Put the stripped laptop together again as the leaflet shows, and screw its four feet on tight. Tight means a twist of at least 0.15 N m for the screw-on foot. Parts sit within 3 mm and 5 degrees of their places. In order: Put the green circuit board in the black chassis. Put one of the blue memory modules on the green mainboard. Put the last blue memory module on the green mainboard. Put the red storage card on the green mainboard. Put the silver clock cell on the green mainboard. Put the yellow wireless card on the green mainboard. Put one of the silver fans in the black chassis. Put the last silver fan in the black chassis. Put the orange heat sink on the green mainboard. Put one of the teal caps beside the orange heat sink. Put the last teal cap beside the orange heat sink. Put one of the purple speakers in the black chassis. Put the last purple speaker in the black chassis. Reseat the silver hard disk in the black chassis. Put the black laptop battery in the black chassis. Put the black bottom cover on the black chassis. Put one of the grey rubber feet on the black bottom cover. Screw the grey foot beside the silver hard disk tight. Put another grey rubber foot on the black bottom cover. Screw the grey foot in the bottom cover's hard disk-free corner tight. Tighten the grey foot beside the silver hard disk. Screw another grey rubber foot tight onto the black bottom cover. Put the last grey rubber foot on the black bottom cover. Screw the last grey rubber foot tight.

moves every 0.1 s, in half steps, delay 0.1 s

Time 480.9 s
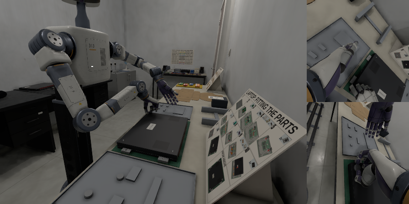C517 R496591472502600501576497565007t513532608i523562609m506545570r491541562l479541556e428569393 L525568489500550414430438464029t556396574i527357597m504346602r482355597l460377585e464514591

Rt507504496
Ri499494497
Rt503498499i499501500
Rt502497499i499504500
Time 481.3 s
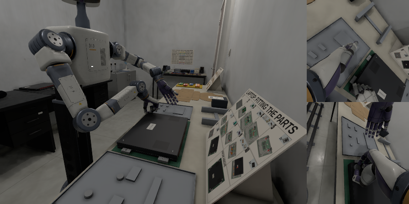C517 R496591472502600501576497565010t518530607i518563608m506545570r491541562l479541556e429569393 L525568489500550414430438464029t556396574i527357597m504346602r482355597l460377585e464515591

R499502504t501497499i499505500
Rt497498499i504503499
Rt490500500i509499500
Rt487502500i513496500
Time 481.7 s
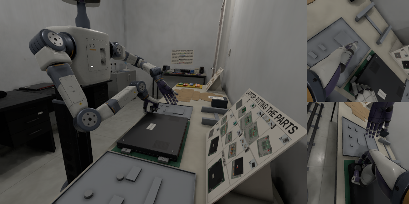C517 R496591472502600501576497565014t515527606i522567608m506545570r491541562l479541556e429569394 L525568489500550414430438464029t556396574i527357597m504346602r482355597l460377585e464515591

Rt489504500i509495500
Rt495505500i503495499
Rt502507499i498493498
Rt505508499i495492498
